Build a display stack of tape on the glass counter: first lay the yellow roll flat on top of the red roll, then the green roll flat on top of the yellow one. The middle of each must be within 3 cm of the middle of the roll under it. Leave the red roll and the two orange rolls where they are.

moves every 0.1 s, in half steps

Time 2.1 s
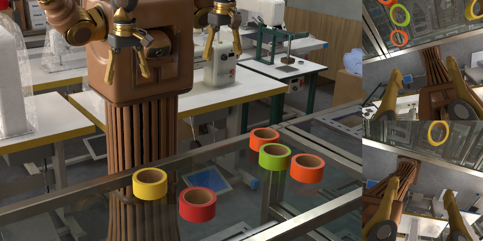C524 R466605547500600500417500445100e393525565 L534596574500600500416501445100e527510648

R497500503500500500460 L498500505
R501504497500500500460
R507514490500500500460
R519536474497500499467
R533558456497500497500
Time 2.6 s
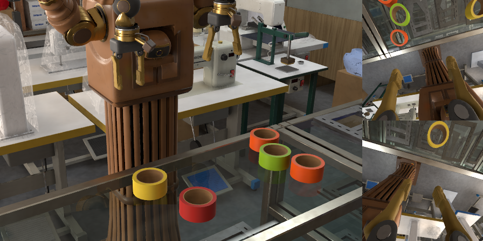C524 R468608545500600500417500445050e395526563 L534596574500600500416501445100e527510648

R544576442490498493500
R549586434483494488500e582544444
R551590430476492482500e580548448
R551592430473492479500e579550451
R552592432473492479500e583552455
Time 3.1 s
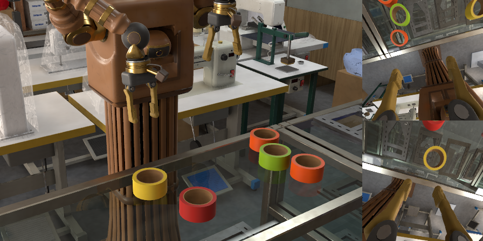C524 R479626530508599488419500442050e408531555 L534596574500600500416501445100e527510648

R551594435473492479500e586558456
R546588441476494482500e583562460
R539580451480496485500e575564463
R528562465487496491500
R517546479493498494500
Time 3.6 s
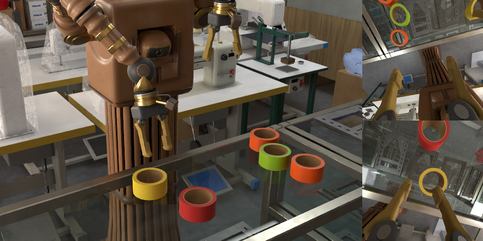C524 R489646517520594474422500438050e422539549 L534596574500600500416501445100e527510648

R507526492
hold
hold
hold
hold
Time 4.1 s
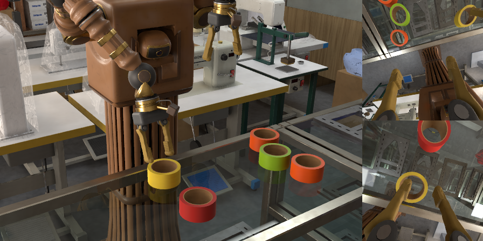C524 R490648516521594474422500438050e424541548 L534596574500600500416501445100e527510648

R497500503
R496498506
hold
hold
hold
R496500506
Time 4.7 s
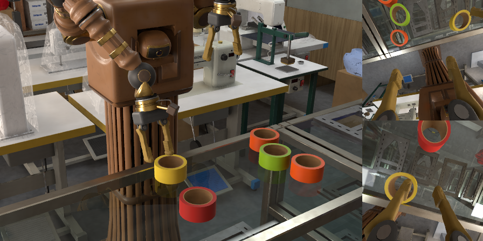C524 R489648516521594474422500438050e424541548 L534596574500600500416501445100e527510648

R497508517
R496518528
R493540543e538536487
R492560545e543546483
R493570536e545560477
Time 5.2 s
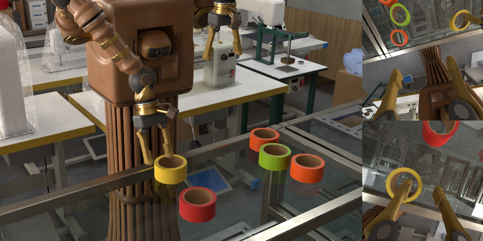C524 R489654521521594473422500438050e427543548 L534596574500600500417501445100e527510648

R493566523e540564477
R494550511
R493534508
R494518507
hold
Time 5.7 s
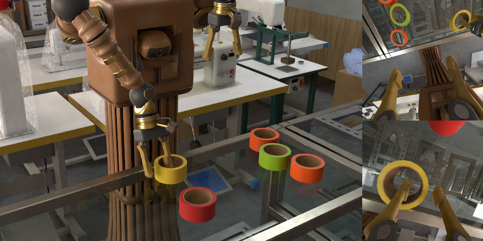C524 R489664523521594473422500438050e430550545 L534596574500600500416501445100e527510648

hold
hold
R493502508500500500460
R493502508500500500460
R492502506500500500460
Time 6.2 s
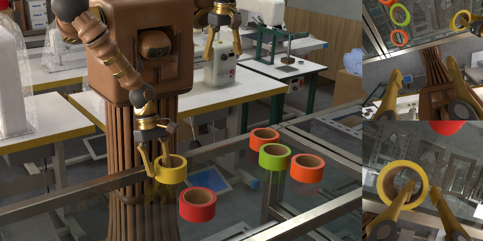C524 R489664523522594473422500438025e430551545 L534596574500600500416501445100e527510648

R494500505499500503465
hold
R494500507
R494500507500500500500
R495488504
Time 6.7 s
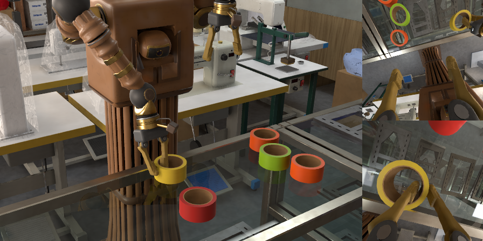C524 R489664523521594473422500438017e430550545 L534596574500600500416501445100e527510648

R498470496
R509446476
R518428454e505488506
R532420430e496508495
R536424415499500498500e491536480
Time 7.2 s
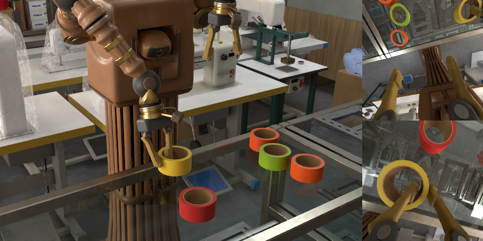C524 R493651513521594473422499438017e429544548 L534596574500600500417500445100e527510648

R541434406e498558472
R540444400e514574469
R543454397e535586471
R543464397e554596475
R539480407497500499500e569600482
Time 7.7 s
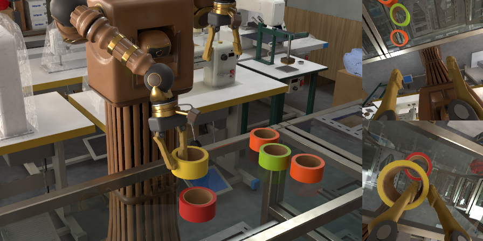C524 R503641490521594474422500438017e429553544 L534596574500600500416501445100e527510648

R530494422
R519508450
R509514476
R502512495
hold
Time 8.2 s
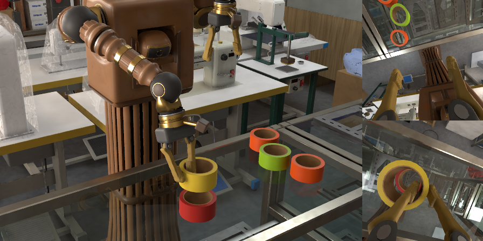C524 R507643480521594473422500438017e436563542 L534596574500600500416501445100e527510648

hold
hold
R496508506
R496518506
R496530506
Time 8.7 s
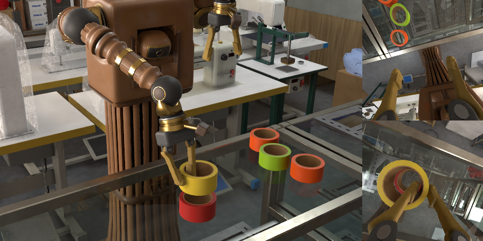C524 R507646480521594473422500438017e437564542 L534596574500600500416501445100e527510648

R495534504
R494534507
R494528507
R494516507
R494508507
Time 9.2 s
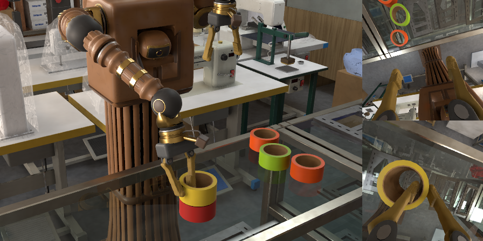C524 R507653479521594473422500438017e438568541 L534596574500600500416501445100e527510648

R496502506
hold
hold
R494498507499500503500
hold
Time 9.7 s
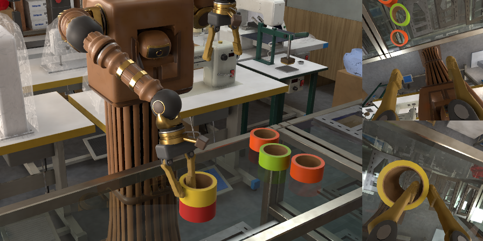C524 R507653479521594474422500438017e438569541 L534596574500600500416501445100e527510648

hold
hold
R495498509498500501533
R496498511
hold
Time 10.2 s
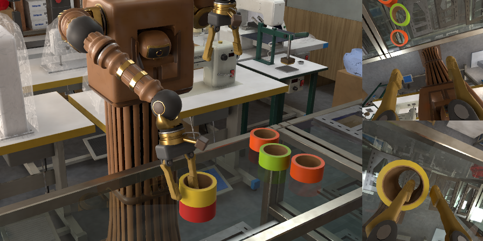C524 R507653479521594474421500438045e438569541 L534596574500600500416501445100e527510648

hold
hold
hold
R497480508 L502498519
R501458511 L508498541
R514430526 L519498575
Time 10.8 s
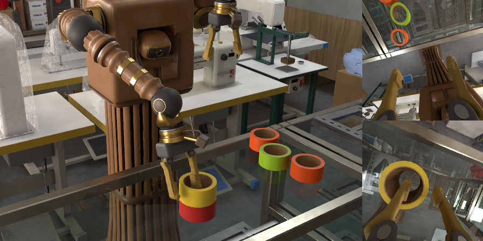C524 R507651479521594473421500438050e438567542 L534596576500600500416501445100e527509650

R531412548 L526498605
R555414572497500499500e547480520 L533498624
R571430588 L536498631
R582456597495500498500 L532498622e539492566
R588474600 L527498606e571506562
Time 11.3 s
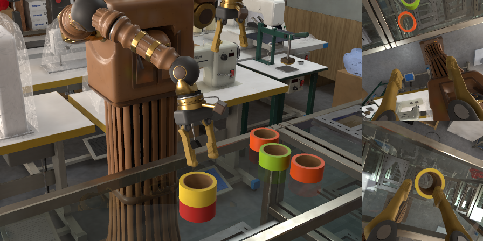C524 R519636493522594472421500438050e443555546 L542596600500600499416500445100e531503671

R590490604495500498500 L520498581e588518543
R592502605497500497500 L515490552e583524528
R592510605496498495500 L510482526e552518507
R588516605496498495500
R587522603496500495500
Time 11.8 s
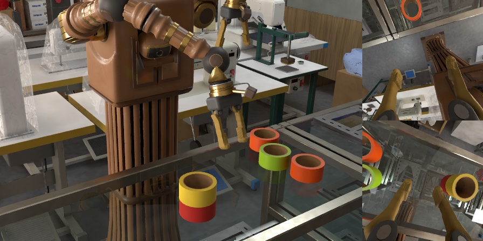C524 R540636514524592469422499438050e459552556 L545598611499600502416500445100e544506681

R587528603496500495500
R589534602
R586536601496498495500e586586553
R576536593e575594549
R561536580 L498484501
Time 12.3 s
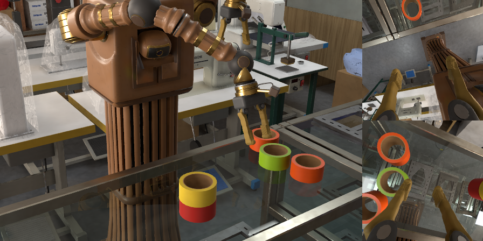C524 R560644535525591467422499438050e476559569 L545598611499600502416501445100e544506681

R543530560
R525524539
R510512522e519566509
R499504512e510556498
hold
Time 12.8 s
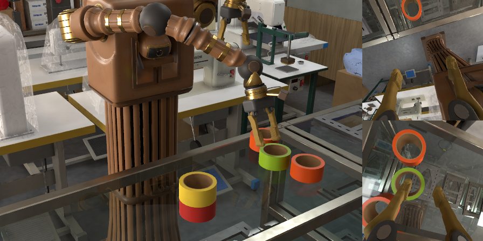C524 R567649542526591467422499438050e482566574 L545598612499600503416501445100e544506681

hold
hold
R494506507
R494518505
R494540505
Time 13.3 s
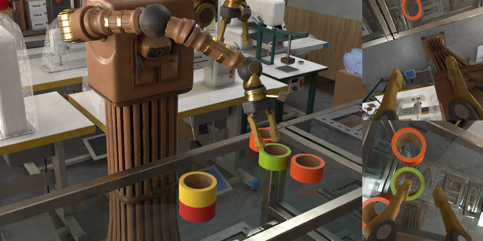C524 R567651542526591467422500438050e482567574 L545598612499600502416501445100e544506681

R494552505e510592498
R492556506e508594498
R492548506e508586503
R492534506e508576507
R493520508499500498500
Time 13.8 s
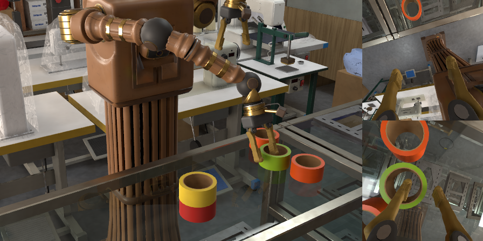C524 R566663542526591467422500438050e483577573 L545598611499600503416501445100e544506681

R493508508
hold
hold
hold
R493494508499500498460
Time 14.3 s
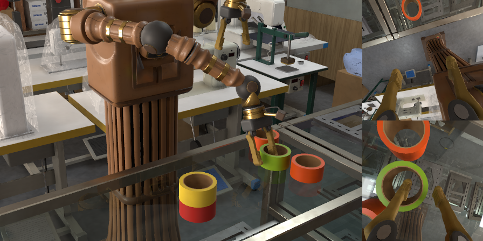C524 R566664542526591467422500438050e483578573 L545598612499600502416501445100e544506681

R493494508499500498460
R492494506499500498460
R493494508500500500464
hold
hold
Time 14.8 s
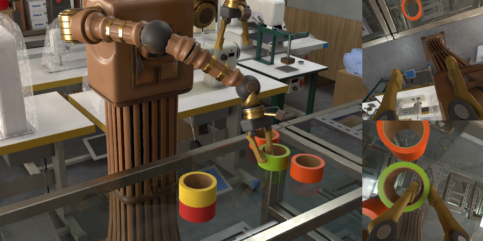C524 R566664542526591467421500438016e483578573 L545598612499600502416501445100e544506681

R492494506
R485486496
R473478484
R453460460
R434446442
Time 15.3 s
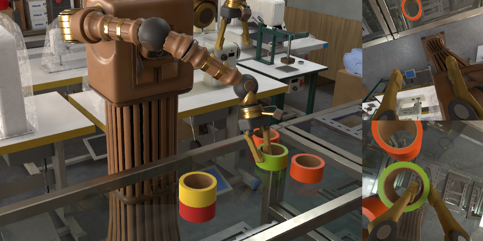C524 R563662538526591467421500438016e480574570 L545598612499600502416500445100e544506681

R423436428
R416434422
R414434419e432482439
R413434417e429490440
R413436417e430500444
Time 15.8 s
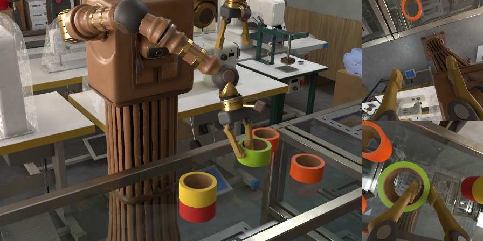C524 R546649521527591467422500438016e465560557 L545598611499600502416500445100e544506681

R413436417e431504450
R413438417e433508456
R413440417e437516459
R411444416
R410448414
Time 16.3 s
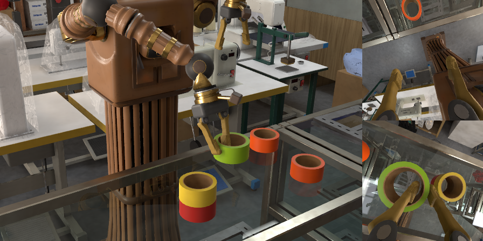C524 R528636501526591467422500438016e446553548 L545598611499600502416500445100e544506681

R409452412
R410458414
R416476422
R428492434e485558476
R450508455
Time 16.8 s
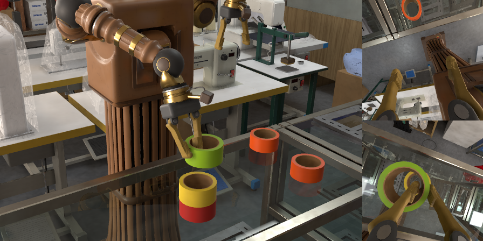C524 R509629483527591467422501438016e431554543 L545598611499600502416500445100e544506681

R469518477
R487514495497500499500
hold
hold
hold
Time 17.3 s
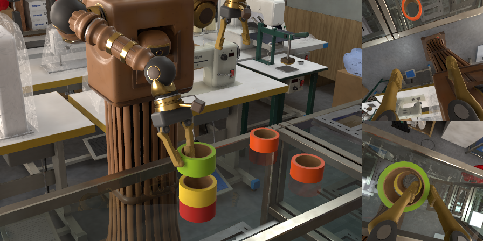C524 R506632479527590467422500438016e429557542 L545598611499600502416500445100e544506681

hold
R500506504
R503516505
R503530505
R503534505
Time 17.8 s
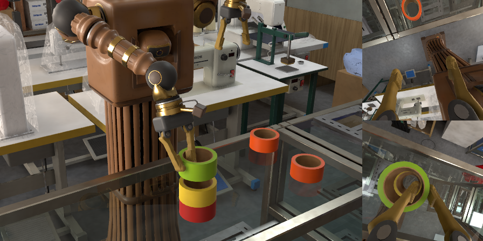C524 R507636479527590467422501438016e430559542 L545598611499600502416501445100e544506681

R501534506499500503500
R498526505
R496518506
R494510507
hold
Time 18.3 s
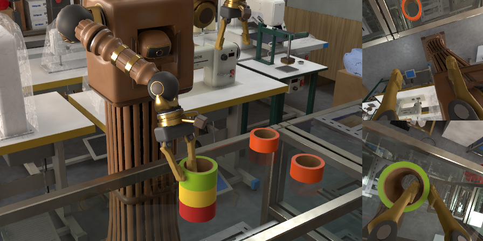C524 R507642479526591467422500438016e433562541 L545598611499600502416501445100e544506681

R496498506
hold
hold
hold
R496498506500500500534
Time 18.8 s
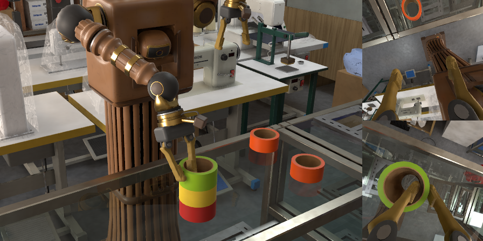C524 R507642479526591467422500438016e433562541 L545598612499600502416501445100e544506681

hold
hold
hold
hold
hold
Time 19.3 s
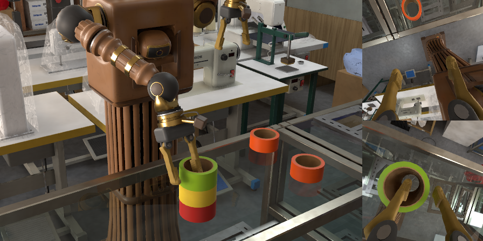C524 R507642479526591467422500438050e433562541 L545598612499600502416501445100e544506681

R496486506
R496470506
R495440509
R491406513e511490506
R479386527e493472508
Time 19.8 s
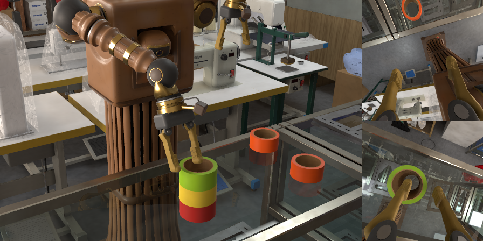C524 R507634479526591467422500438050e431558542 L545598611499600502416501445100e544506681

R465382549
R452394568
R444412583
R445434581
R456456567e474482510
